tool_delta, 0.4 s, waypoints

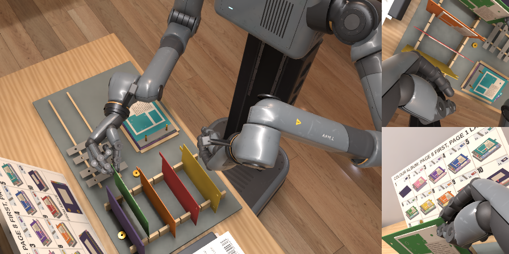R -127 924 494, 40 34 -85, -90 -5 -44, 0, tips 16 41 123, 24 53 125, 6 53 124, -13 42 57. L 86 834 536, -30 36 88, 6 -92 39, 5, tips 17 -36 124, 24 -58 124, 6 -58 124, -14 -58 121. Camera 1091, 5 83 56, 100 -6 0

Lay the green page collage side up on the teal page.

R456520351500500501500t505530484i499482492m500487492r500499500 L500500501500500500500t501499500i500501500m500500500r500500500
